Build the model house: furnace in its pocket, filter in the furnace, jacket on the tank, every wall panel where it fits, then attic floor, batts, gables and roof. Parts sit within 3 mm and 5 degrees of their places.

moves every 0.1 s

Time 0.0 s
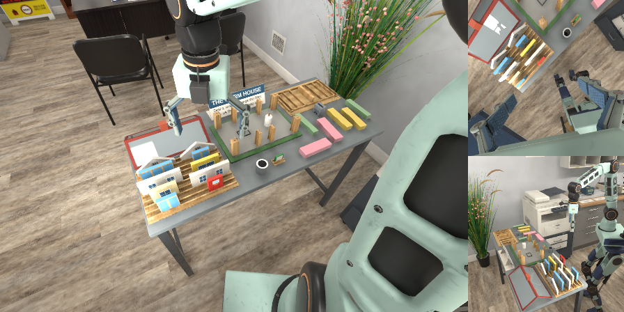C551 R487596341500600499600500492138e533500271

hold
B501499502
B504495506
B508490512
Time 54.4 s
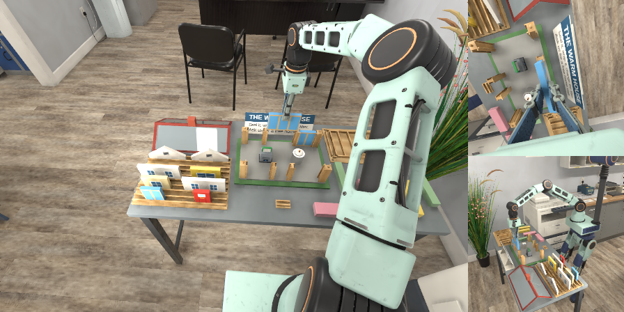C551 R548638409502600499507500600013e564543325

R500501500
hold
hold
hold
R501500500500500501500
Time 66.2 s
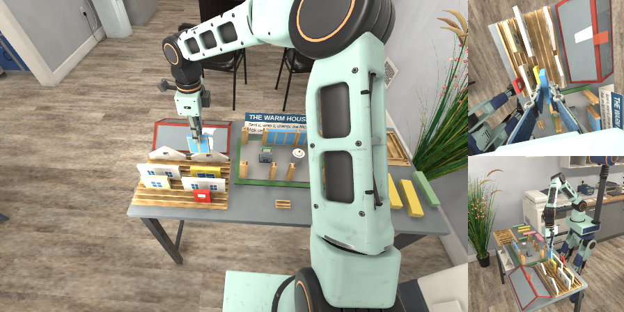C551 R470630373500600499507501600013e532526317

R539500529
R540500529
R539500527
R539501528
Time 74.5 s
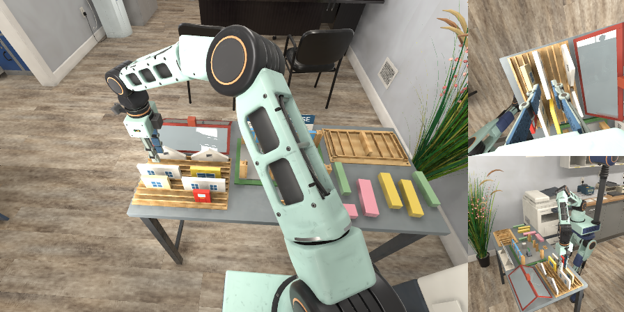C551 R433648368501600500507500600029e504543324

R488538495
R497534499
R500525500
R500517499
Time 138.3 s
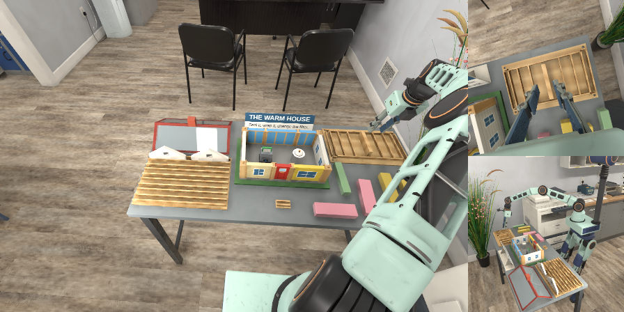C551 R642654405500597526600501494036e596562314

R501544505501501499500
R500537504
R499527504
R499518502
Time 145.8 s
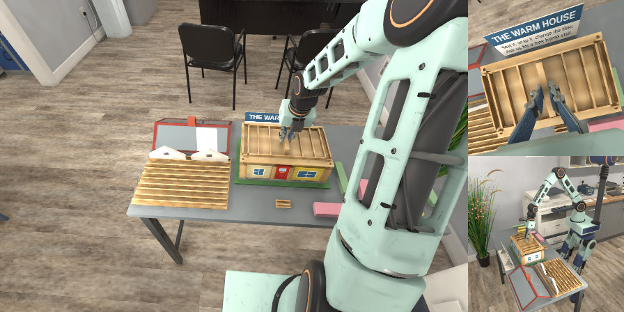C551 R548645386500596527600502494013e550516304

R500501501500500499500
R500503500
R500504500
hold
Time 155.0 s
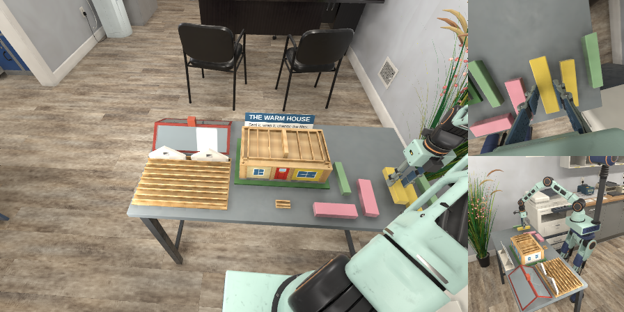C551 R645664352499600500599501490036e599542296

R498461500
R497456501
R492455504
R485458507499499500500
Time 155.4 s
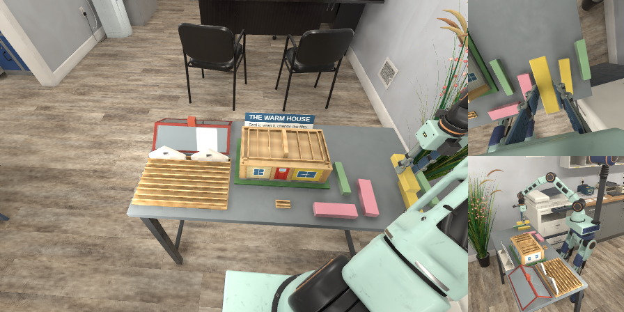C551 R642645353500600500599500490036e594533293

R474469511
R464479514
R459490516
R457497518500499501500
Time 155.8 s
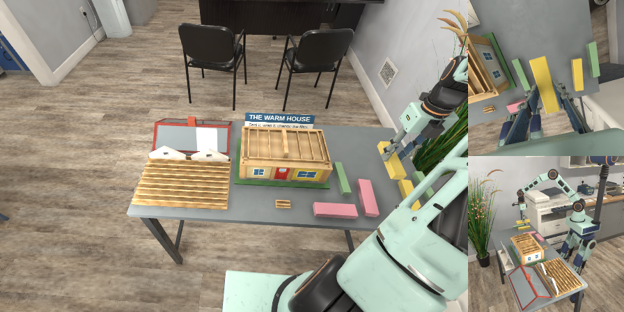C551 R626637359500600499600500491036e585525293

R456500519
R456499519
R455500519e485496508
R455500519
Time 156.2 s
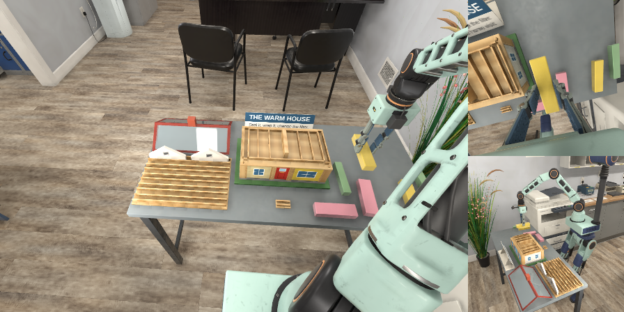C551 R607637368499600499600500491036e577522297

R457500518500499501500
R457500519
R457501519
R457501519
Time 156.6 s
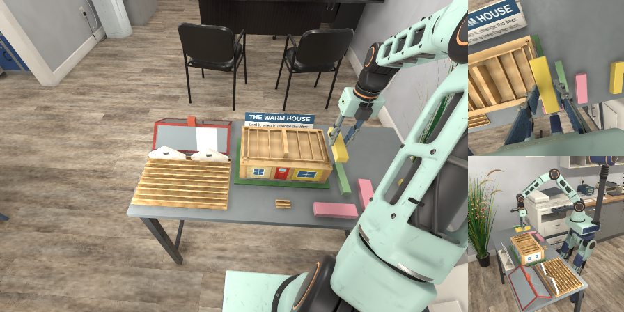C551 R588637376499600499600501492036e570521302

R457500519500499500500
R458499518
R464503516
R471508513
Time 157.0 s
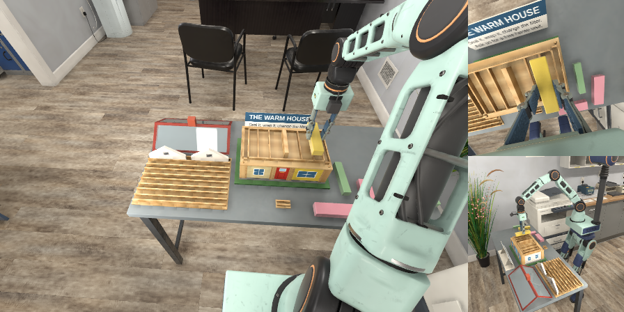C551 R573637383499600499600501493036e563522308

R483512508
R492512503
R498508500
R500505500
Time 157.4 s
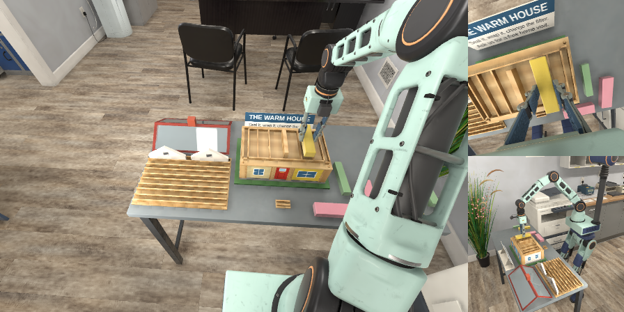C551 R568642385499600499600501493036e561524311

R500504500
R500505500
R500504500
R500503500
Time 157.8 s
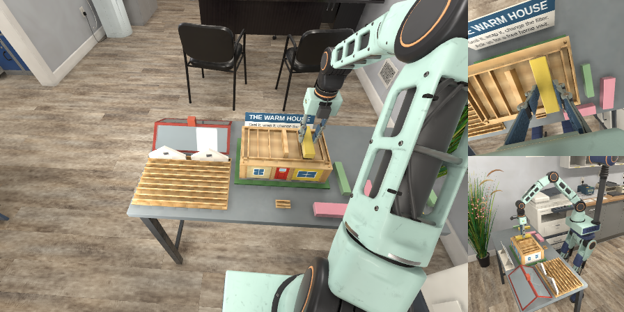C551 R568644385499600499600501493036e562525311

R500502500
hold
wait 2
R500500501
R500501501500500499500
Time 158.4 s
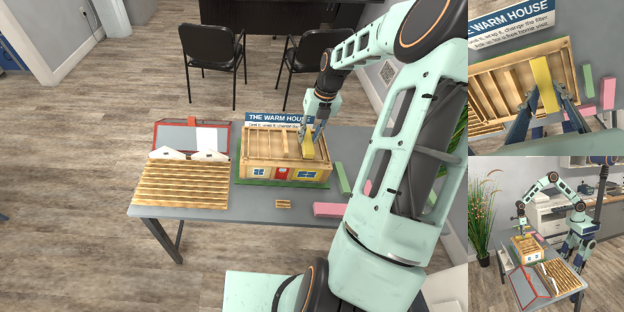C551 R568645385499600499600501493036e562525312

hold
R500502500
R500503500
R500503500
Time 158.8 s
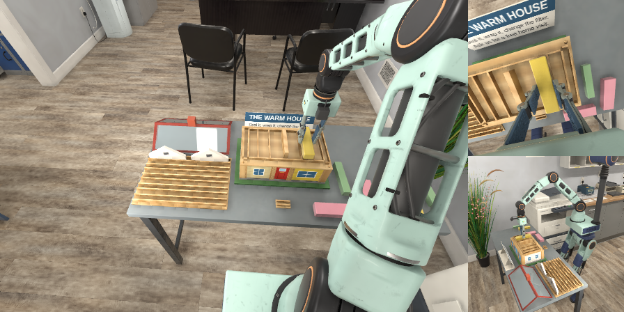C551 R568646385500600499600500493036e561526312

R500503499
R500504499
R501505500
R500504500
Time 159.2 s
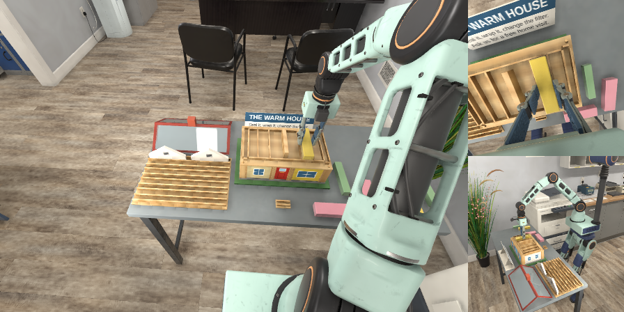C551 R568647385500600499600500493036e561526313

R500503500
R500503500
hold
hold
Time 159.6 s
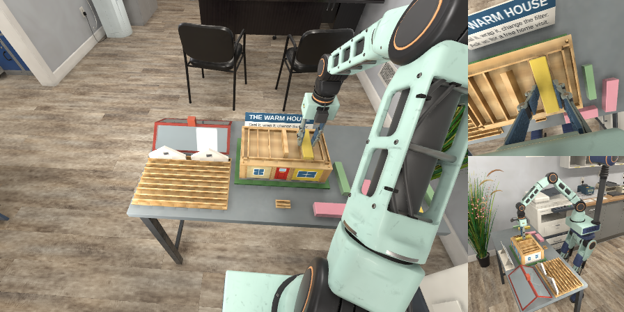C551 R568648385500600499600500493036e561527313

hold
R500500500500500500514
R500500500500500500512
hold
hold
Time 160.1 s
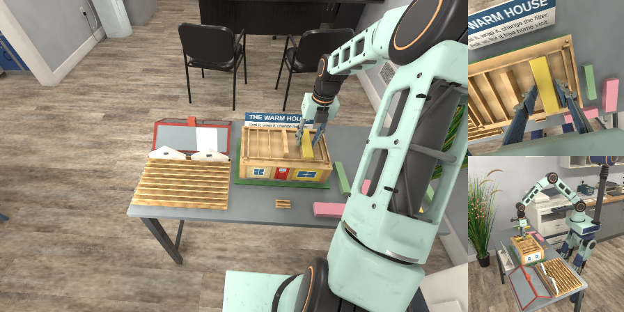C551 R568648385500600499600500493048e561527313

hold
hold
R500493500
R502485499
R510479496e506491488
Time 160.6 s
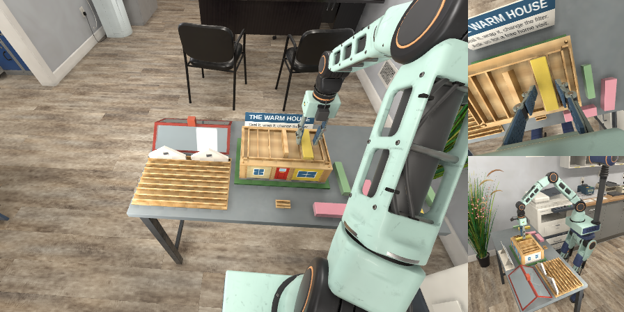C551 R568645385500600499600500493048e561525312

R519478492
R531487487
R541496482500501501500
R546501479500502500500
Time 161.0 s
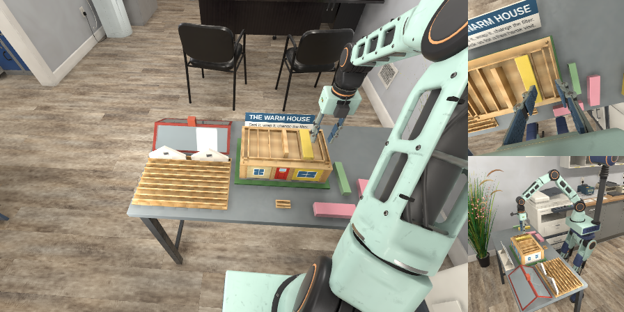C551 R578639381500600499600500493048e567522305

R547500478
R546499479499501500500
R546499481499502500504
R547500480
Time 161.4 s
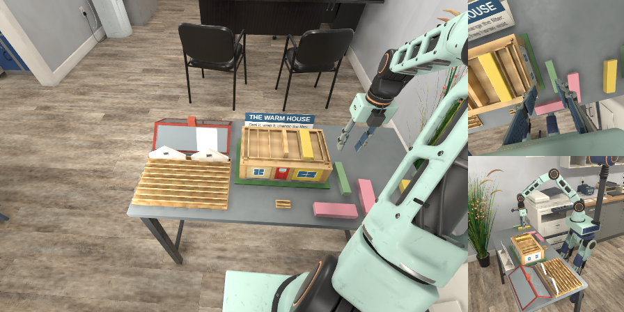C551 R601639370499600499599500490051e574522300

R545500479500501500500
R546500479500501500497
R548500480500501500500
R547500480500502500500
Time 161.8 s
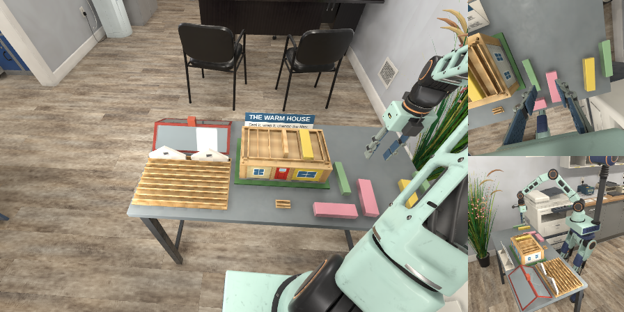C551 R619639362499600499599501489048e583524295

R547500479
R547501479500501499500e521511489
R547502480500501499500
R545504481
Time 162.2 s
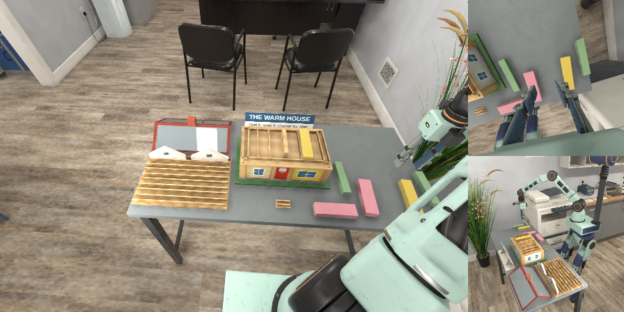C551 R642639352499600499599501486049e592529291

R543508481500502500504
R536520483
R528533487500501499497
R515543493500501499500
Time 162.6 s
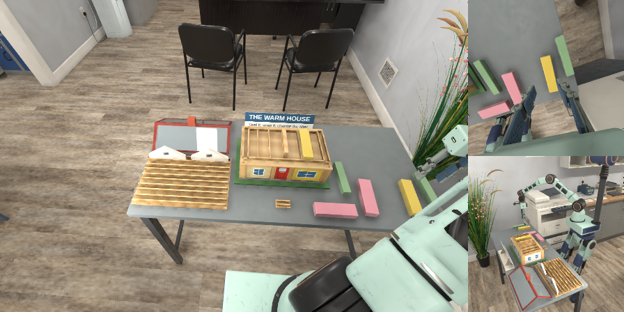C551 R658648345498600499599501484049e601538290

R505547498500501499500
R501544500
R500537500
R500527499
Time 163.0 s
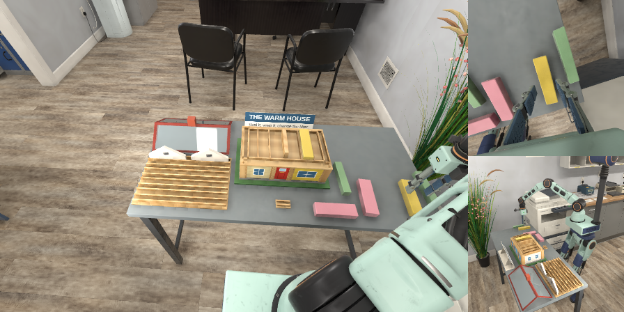C551 R660667344499600499599501484050e606548293

R500519500
R500511500
R500505500
R500503500
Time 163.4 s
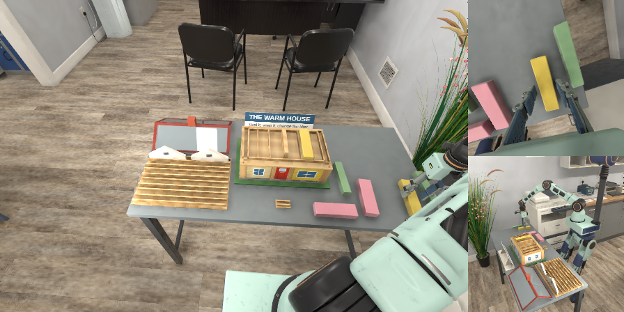C551 R660673344499600499599501484050e607551294

R500503500
R500503500
R500503500
hold
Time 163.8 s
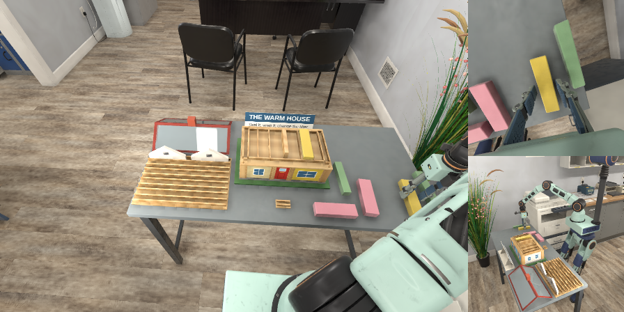C551 R660674344499600499599501484050e607552294

hold
hold
R501499501500500500496
R501500501500500500479
hold
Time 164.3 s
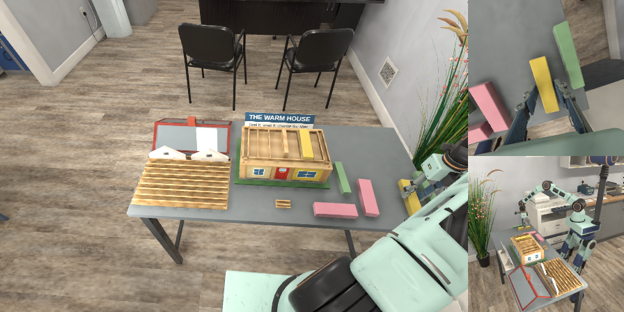C551 R660674344499600499599501484036e607553294

R500500500
hold
hold
R500500500500500500504
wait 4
R500499500
R500497500
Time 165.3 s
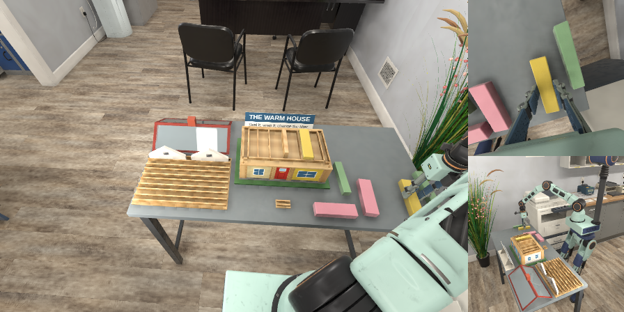C551 R660674344499600499599501484036e607553294

R500495500
R500492500
R500488499
R500483499
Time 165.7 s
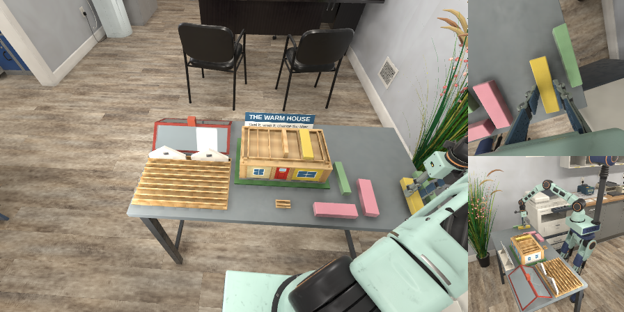C551 R660670344500600499599500484036e606550293

R500474499
R500465499
R499458500
R496453502
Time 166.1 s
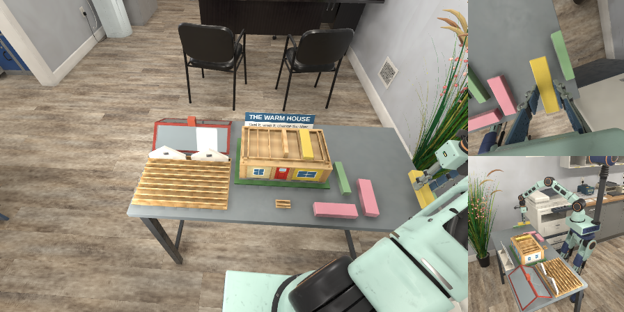C551 R660658343500600499599500484036e603542291

R487453505e486475492
R477459509500499501500
R466472511499498500500
R456483514
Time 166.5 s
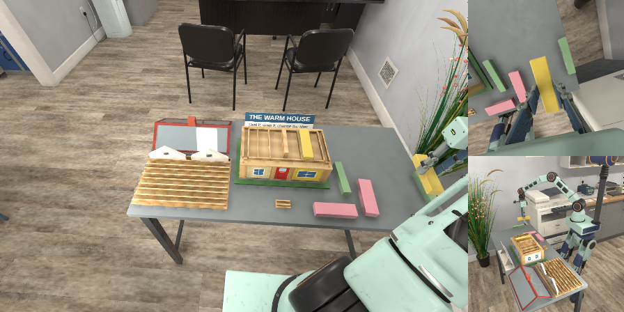C551 R651638347500600499599500485036e595531288

R452492516500499501500
R452497517500499501500
R453501516
R452501517500499501500
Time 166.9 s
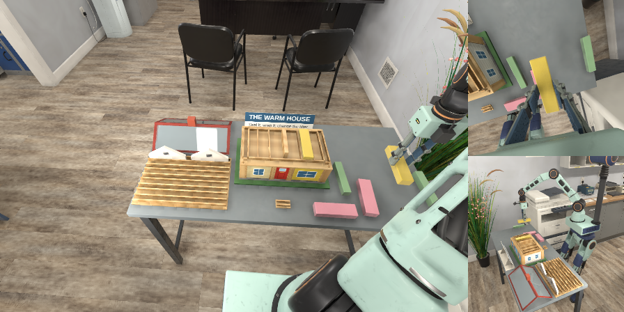C551 R630637354500600499599500486036e584523291

R451501515500499501500
R452500514500499500500
R452501515
R452501516500499501500
